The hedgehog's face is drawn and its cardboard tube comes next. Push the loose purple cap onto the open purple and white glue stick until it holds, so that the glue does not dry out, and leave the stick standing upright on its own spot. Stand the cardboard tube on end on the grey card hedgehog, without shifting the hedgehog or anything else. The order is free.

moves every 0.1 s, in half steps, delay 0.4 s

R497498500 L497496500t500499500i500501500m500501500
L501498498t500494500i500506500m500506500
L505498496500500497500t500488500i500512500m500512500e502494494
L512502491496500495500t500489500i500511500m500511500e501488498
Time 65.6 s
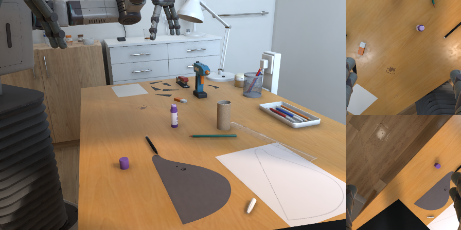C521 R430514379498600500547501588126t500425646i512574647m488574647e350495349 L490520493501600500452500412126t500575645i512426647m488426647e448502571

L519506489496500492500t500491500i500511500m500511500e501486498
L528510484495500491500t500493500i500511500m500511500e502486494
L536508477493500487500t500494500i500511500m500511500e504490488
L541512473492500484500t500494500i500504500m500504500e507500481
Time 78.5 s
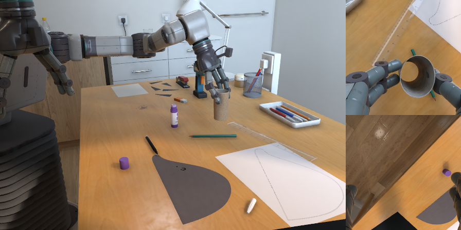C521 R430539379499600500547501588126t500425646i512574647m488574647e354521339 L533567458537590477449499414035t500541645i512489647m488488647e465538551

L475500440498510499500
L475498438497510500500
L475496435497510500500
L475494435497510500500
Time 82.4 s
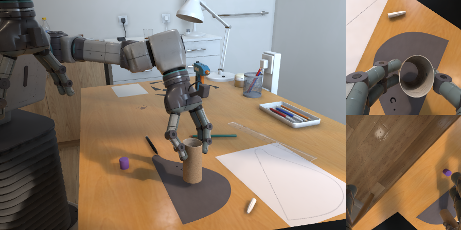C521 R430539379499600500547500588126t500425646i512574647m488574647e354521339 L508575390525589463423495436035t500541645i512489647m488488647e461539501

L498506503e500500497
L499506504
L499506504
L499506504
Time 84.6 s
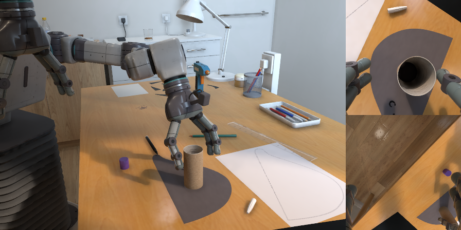C521 R430539379499600500547500588126t500425646i512574647m488574647e354521339 L509580390525589463423495436092t500555646i512446647m488446647e462540501

hold
L496492505
L494484508
L490474510
L486468512
L483462512
L482460514
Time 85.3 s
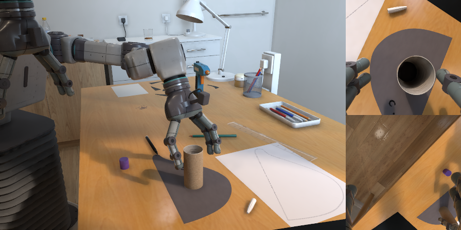C521 R430539378499600500547500588126t500425646i512574647m488574647e354521339 L508578391525589463423495436092t500555646i512446647m488446647e462540502

L485462513
L486466512
L488472509
L494482508
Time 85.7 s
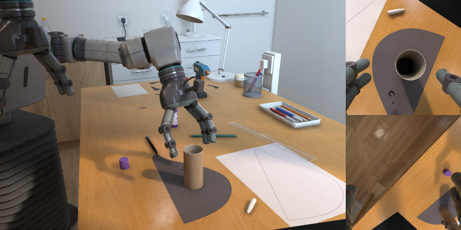C521 R430539379499600500547500588126t500425646i512574647m488574647e354521339 L505570393526589463423495436092t500555646i512446647m488446647e463538505

L495490506
hold
hold
hold
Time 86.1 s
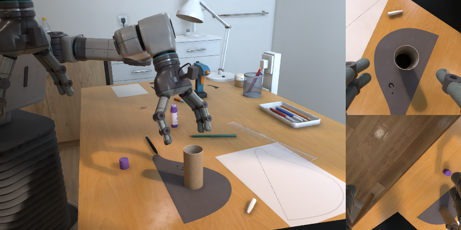C521 R430539379499600500547500588126t500425646i512574647m488574647e354521339 L503566394525589463423495436092t500555646i512446647m488446647e464536506

R497496500e503494502 L496498502t500494500i500506500m500505500
R495496496e497492500 L492498504502500501500t500488500i500511500m500511500
R490496490e490490497 L485496506503500502500i500512500m500512500
R487498485e484490495 L479496507505500504500t500493500i500512500m500512500e497490490
R486498479e479488494 L475496509509500505500t500496500i500512500m500512500
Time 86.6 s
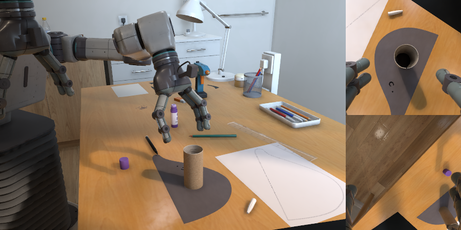C521 R430539378499600500547500588126t500425646i512574647m488574647e354521339 L503565394525589463423495436090t500554646i512447647m488447647e464536506

R484496475e472482494 L470492510509500505500t500496500i500512500m500512500
R482500471e472486494 L460496512511500506500t500494500i500512500m500512500
R482496471e471482495 L456492514512500507500t500490500i500505500m500505500
R479496468e471484495 L452496516514500508500t500488500i500505500m500505500
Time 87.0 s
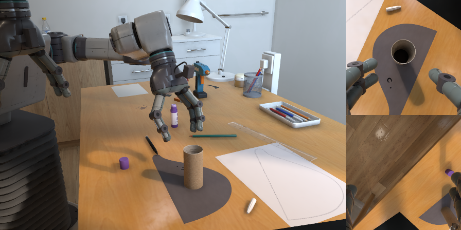C521 R428539375499600500547501588126t500425646i512574647m488574647e349518338 L499565395523591466423496436067t500544646i512460647m488460647e464534506

R480496467e475488496 L455498516515500507500t500498499
R483498469e482496497 L457504517514500508500t500492498i500511498m500510498
R485496473e485504496 L457510517514500508500t500495500i500502500m500501500
R486498479e490502497 L455518519513500510500t500492499i500504499m500504499
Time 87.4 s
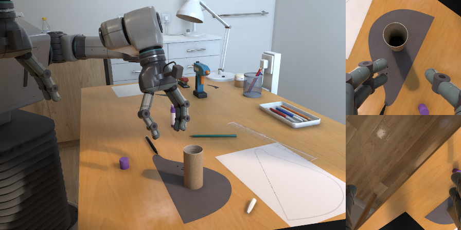C521 R424539368499600500547500588126t500425646i512574647m488574647e341514336 L491565398519595474424498436047t500535646i512471647m488471647e463533505

R487498485e494504498 L457520517513500510500t500499501i500497501m500497501
R491496488 L459526517511500509500
R495494494 L459524514509502507500
L463524515508500509500
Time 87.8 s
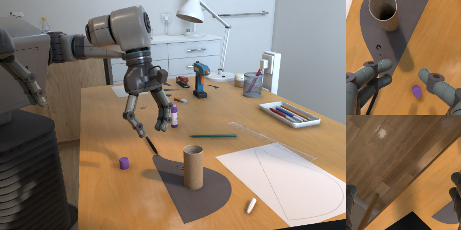C521 R420539361499600500547500588126t500425646i512574647m488574647e335513335 L481567401514598484424500436033t500527645i512477646m488477646e463532503

L466520514508500509500i500499500
L469520514508502506500
L473518512506502505500
L479512511505500504500
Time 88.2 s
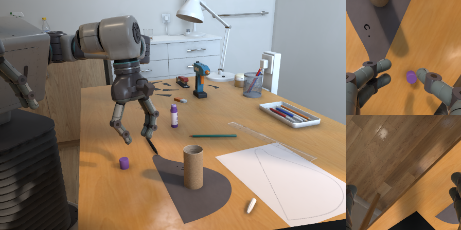C521 R419539359499600500547500588126t500425646i512574647m488574647e334514335 L472573404507599492423500436035t500527646i512475647m488475647e462535503

L483508509505500504500
L488506506
L492504504500500503500
L496500505
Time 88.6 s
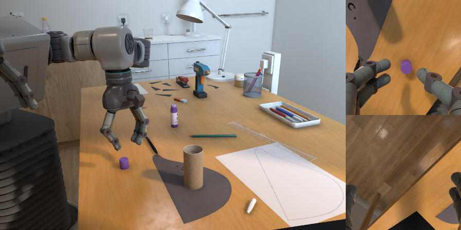C521 R419539359499600500547500588126t500425646i512574647m488574647e334514335 L465578407503600497423500436036t500527646i512474647m488474647e462538503

hold
hold
hold
hold
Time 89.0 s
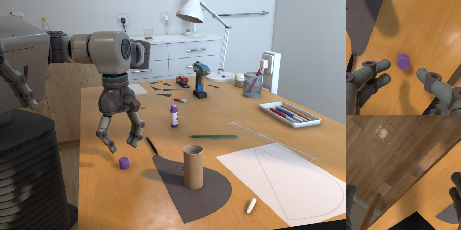C521 R419539359499600500547500588126t500425646i512574647m488574647e334514335 L463579407501600499423500436036t500527646i512474647m488474647e462539503

R498496503
R498494503
hold
R499496504
R499496504
hold
Lt500495500i500505500m500505500
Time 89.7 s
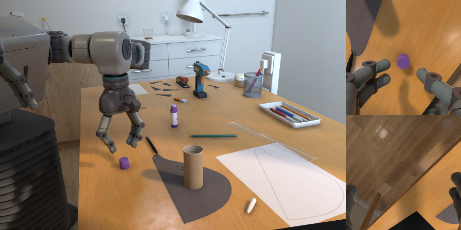C521 R419539359499600500547500588126t500425646i512574647m488574647e334514335 L463579408500600499423500436036t500527646i512474647m488474647e462539503

L499500502t500494499i500505499m500505499
L499504502t500498500i500502500m500502500
L498508503t500497499i500503499m500503499
L498512503t500490497i500508498m500508498
L498516503501500498500t500498500i500501500m500501500
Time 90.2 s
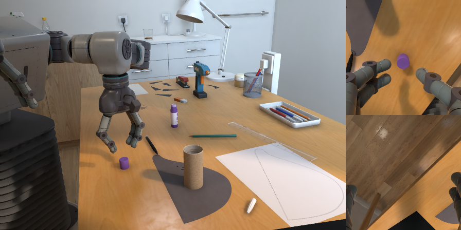C521 R419539359499600500547500588126t500425646i512574647m488574647e334514335 L463579407500600499423500436029t500523646i512477647m488478647e462539503

L498518503t500495498i500504499m500504499
L498520503t500505502i500497501m500497501
L498520503
L498520503
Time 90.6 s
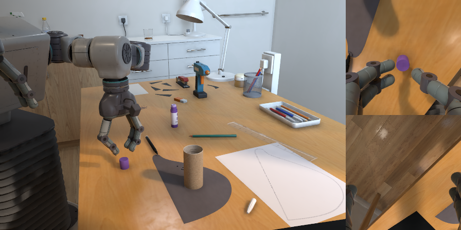C521 R419539359499600500547500588126t500425646i512574647m488574647e334514335 L463583408501600499423500436017t500517644i512482645m488483645e462540503

L498516503e500504497
L498514503
L499510502
L499504502
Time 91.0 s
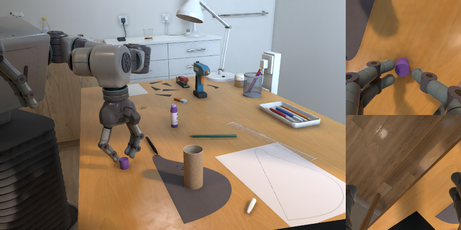C521 R419539359499600500547500588126t500425646i512574647m488574647e334514335 L463588408501600500423501436024t500521646i512480646m488480646e462543503

L499502502
hold
hold
hold
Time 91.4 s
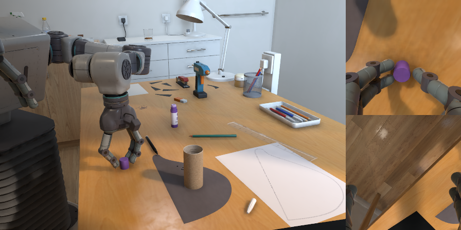C521 R419538359499600500547500588126t500425646i512574647m488574647e334514335 L463591408501600500423501436025t500522646i512480646m488480646e462543503

Lt500494499i500504500m500504500
Lt500494499
Lt500495500i500504500m500504500
Lt500498500i500504500m500505500
Lt500497499i500502499m500502499
Lt500488495i500509497m500508497
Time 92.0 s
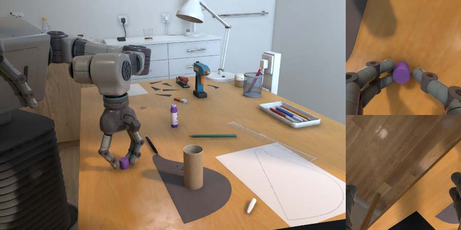C521 R419539359499600500547500588126t500425646i512574647m488574647e334514335 L463591407501600500423501436019t500518645i512482646m488482646e462543503

Lt500479490i500515494m500514494
Lt500477489i500517493m500517493
Li500519492m500517493
Lm500518493
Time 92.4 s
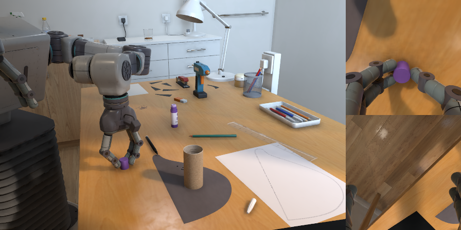C521 R419539359499600500547500588126t500425646i512574647m488574647e334514335 L463591407501600500423501436016t500517645i512483646m488484646e462543503

hold
hold
L499494504
L499490504
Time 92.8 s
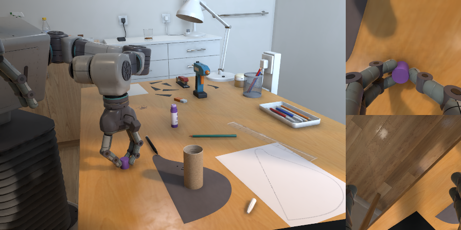C521 R419539359499600500547500588126t500425646i512574647m488574647e334514335 L463591407501600500423501436013t500514644i512484646m488485646e462543503

L499484502
L499480502
L499474502
L499468502
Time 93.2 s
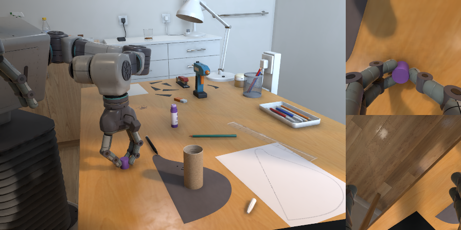C521 R419539359499600500547500588126t500425646i512574647m488574647e334514335 L463591408501600500423501436013t500514644i512484646m488485646e462543503

L499464504
L502460507
L504458511500498500500
L507460518500496500500e504478505
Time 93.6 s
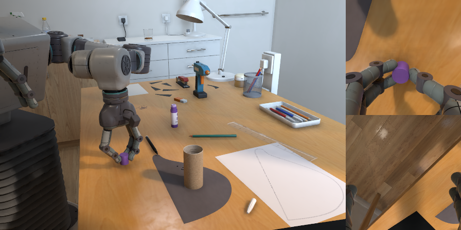C521 R419539359499600500547500588126t500425646i512574647m488574647e334514335 L463586407501600500423501436013t500514644i512484646m488485646e462541503

L512462530503494500500e508468519
L518466539503494500500e509462527
L520470546500492500500e509474537
L525468552500490500500e510482543
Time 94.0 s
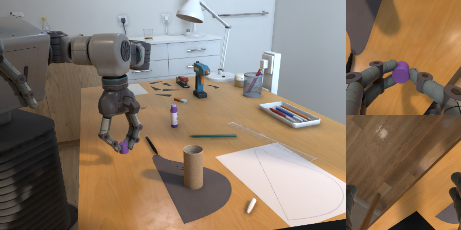C521 R419539359499600500547500588126t500425646i512574647m488574647e334514335 L463578409501600500423501436013t500514644i512484646m488485646e463537504

L526470558501490498500e509472547
L528472562503490500500i500520491m500514494e506470551
L528470562500488500500t500482492i500525490m500507497e505478549
L526470561500488500500t500485493i500528488e503486548
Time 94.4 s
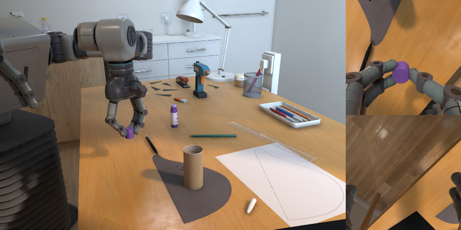C521 R419538359499600500547500588126t500425646i512574647m488574647e334514335 L468570419502600500428502431011t500513644i512484646m488487645e465530513

L528472559503490500500e500474543
L528470559503490500500e497470543
L526474558501488498500t500484492i500530487e497484543
L528478559501488498500e498494542
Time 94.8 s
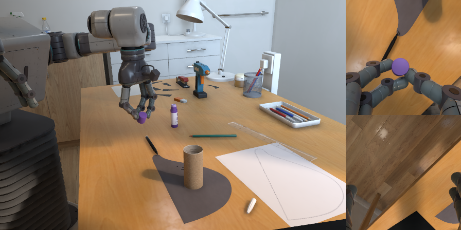C521 R419538359499600500547500588126t500425646i512574647m488574647e334514335 L474566430502600501434502425003t500510643i512479648m488500640e467525526

L529482560503490500500
L528488559502492501500
L527490556500492500500
L527496556501492498500
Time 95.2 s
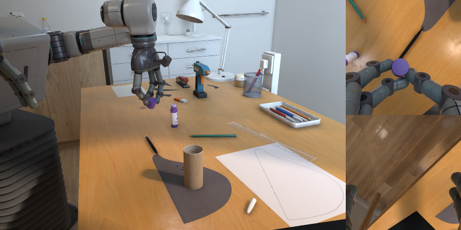C521 R419538359499600500547500588126t500425646i512574647m488574647e334514335 L480560443503600502440504420003t500510643i512479648m488500640e466520537

L526498551501494498500
L523500546501494498500
L519502540501494498500t500485493
L517502536500496500500e494500521
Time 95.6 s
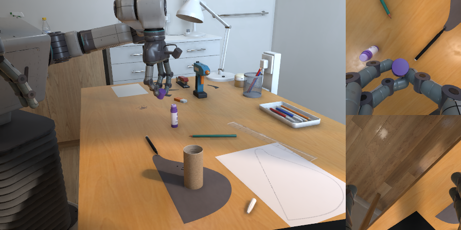C521 R419538359499600500547500588126t500425646i512574647m488574647e334514335 L486558456503600503446504416003t500510643i512479648m488501640e465521547

L517500533500496500500
L514498528500496500500
L510502523
L508500519501498498500
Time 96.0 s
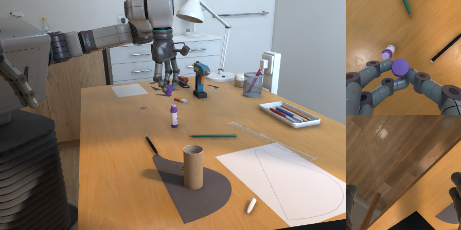C521 R419539359499600500547500588126t500425646i512574647m488574647e334514335 L492559466503600504450505414004t500511644i512479648m488501640e463522554

L505498514
L501498506500498500500
hold
L499498502
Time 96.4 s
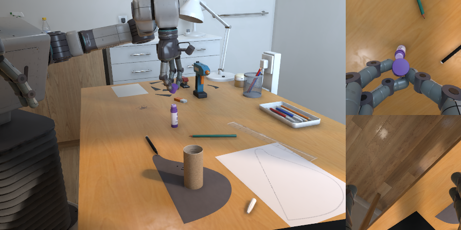C521 R419539359499600500547500588126t500425646i512574647m488574647e334514335 L495560471503600504452506413004t500511644i512479648m488501640e462522557

hold
Lt500485493i500530486
hold
hold
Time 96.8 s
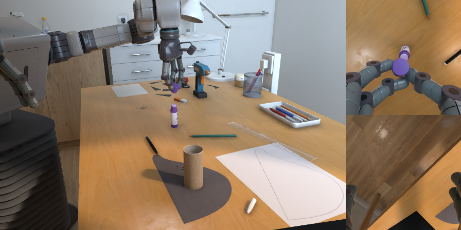C521 R419538359499600500547500588126t500425646i512574647m488574647e334514335 L495560472503600505452506412004t500511644i512479648m488501640e462522558

hold
hold
hold
L497498500
L497498500498500499500
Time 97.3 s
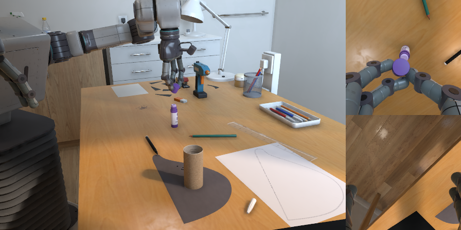C521 R419538359499600500547500588126t500425646i512574647m488574647e334514335 L495560472503600505452506412004t500511644i512480647m488501640e462522558

L497500500497500498500
L496500502496500495500
L496500502493500492500
L498502503491500493500
L496504505491500493500
L496506502490500490500
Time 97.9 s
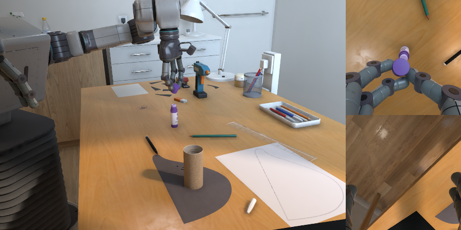C521 R419538359499600500547500588126t500425646i512574647m488574647e334514335 L495560472505600503452505412004t500511644i512480647m488501640e461523559

L496506502489500489500
L495506504489500489500
L495506504487500487500t500485494i500531486
L495506504487500487500
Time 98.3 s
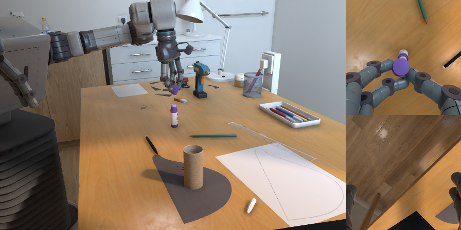C521 R419538359499600500547500588126t500425646i512574647m488574647e334514335 L495562472512599496453502412004t500511644i512480647m488501640e460525564

L495508504487500487500
L495508504485500486500
L495508504485500486500t500482492i500529486m500501500
L495508504487500487500
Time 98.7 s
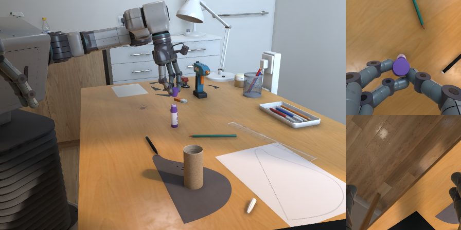C521 R419538359499600500547500588126t500425646i512574647m488574647e334514335 L494564472520597488453499412004t500512645i512481647m488501640e457527571

L495510504487500487500
L495510504487500487500
L495508504489500489500
L496506502490500490500
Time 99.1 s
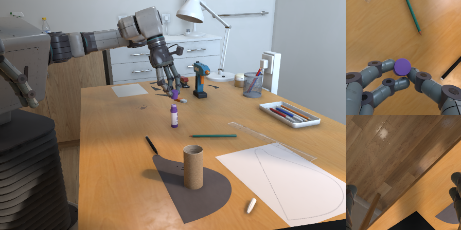C521 R419538359499600500547500588126t500425646i512574647m488574647e334514335 L494566473531592477452494412004t500513645i512481647m488502640e453530578

L496504502492500491500
L494504501492500491500
L494502501493500492500
L496502502494500495500
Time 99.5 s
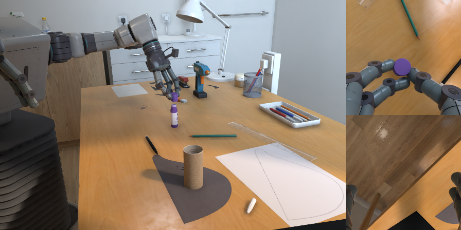C521 R419538359499600500547500588126t500425646i512574647m488574647e334514335 L493568473538588470452491413004t500513645i512481647m488502640e449532583

L497500500
L497498500500500497500
hold
hold
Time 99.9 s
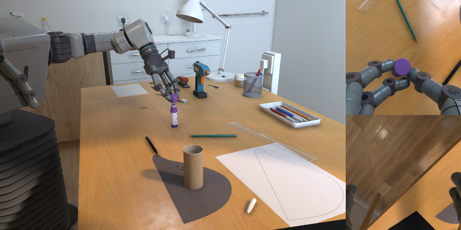C521 R419538359499600500547500588126t500425646i512574647m488574647e334514335 L493570473543583465451489413004t500513645i512481647m488502640e446534586

L499498502
L498498503499500502500
L498498503498500503500
L498498503496500502500
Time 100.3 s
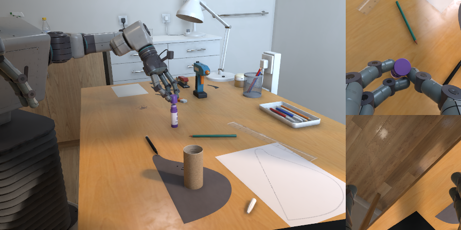C521 R419538359499600500547500588126t500425646i512574647m488574647e334514335 L493570473544583465451489413004t500513645i512481647m488502640e446534586

L500498503496500502500
L500498503498500503500
L498500503498500503500
L496502502498500503500
L496502502
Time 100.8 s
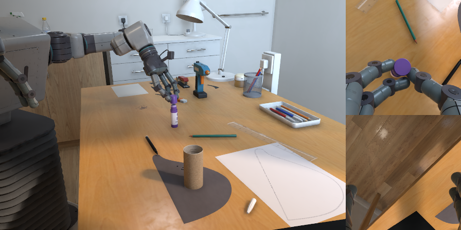C521 R419538359499600500547500588126t500425646i512574647m488574647e334514335 L493570473542583463451486414004t500513645i512481647m488502640e445534588

L499502502
L499502502
hold
hold
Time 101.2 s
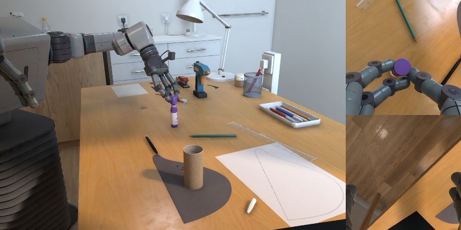C521 R419538359499600500547500588126t500425646i512574647m488574647e334514335 L492571474541583461452484414004t500513645i512481647m488502640e444534588

L497498500
hold
hold
hold
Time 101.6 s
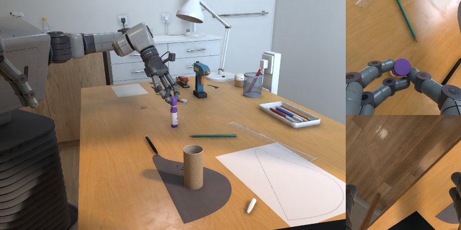C521 R419538359499600500547500588126t500425646i512574647m488574647e334514335 L492572474541583462452484414004t500513645i512481647m488502640e444534588

L499498502
hold
L500500500
L500502500
L500502500
L499502502
L497502500t500483492i500529485
L497500500
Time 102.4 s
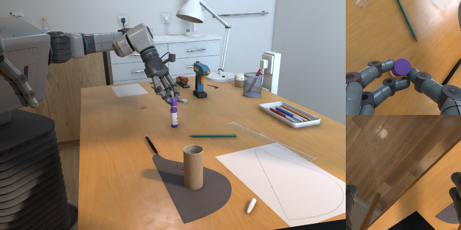C521 R419538359499600500547500588126t500425646i512574647m488574647e334514335 L493573474541583462452484414004t500513645i512481647m488502640e444534588

L499500502
hold
L498502503
hold
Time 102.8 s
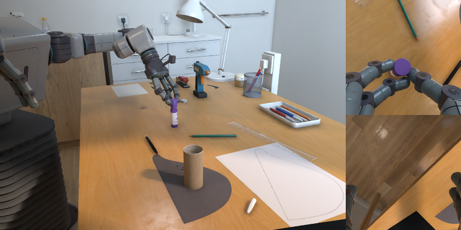C521 R419538359499600500547500588126t500425646i512574647m488574647e334514335 L493574473541583462452484414004t500513645i512481647m488502640e444535588

L497500500
L497500500499500502500
hold
hold
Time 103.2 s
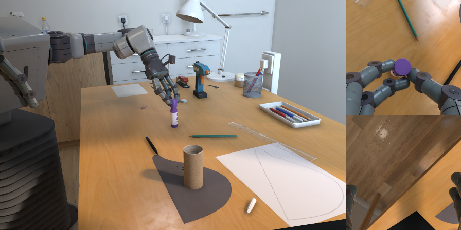C521 R419538359499600500547500588126t500425646i512574647m488574647e334514335 L493574474541583461452484414004t500513645i512482647m488502640e444535589

hold
L500502500
hold
L498504499
L498506499
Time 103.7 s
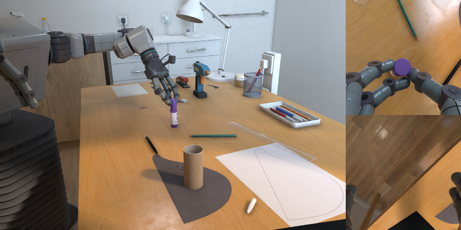C521 R419538359499600500547500588126t500425646i512574647m488574647e334514335 L493574474540583461452483414004t500513645i512482647m488502640e444535589

hold
L499508502
hold
hold
